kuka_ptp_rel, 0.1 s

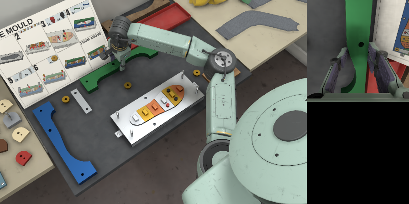R joints 48 98 -85 86 -90 86 -51, 841 -47 27, 21 0 -98, 98 0 21, 44. Torso joints 579. Base. Camera 143 312 1038, 39 -31 -87, -60 -80 2

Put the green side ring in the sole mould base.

PTP_REL {A1 -0.01, A2 0.40, A3 0.37, A4 -0.12, A5 0.36, A6 0.37, A7 -0.07}
GRIP(17.8)
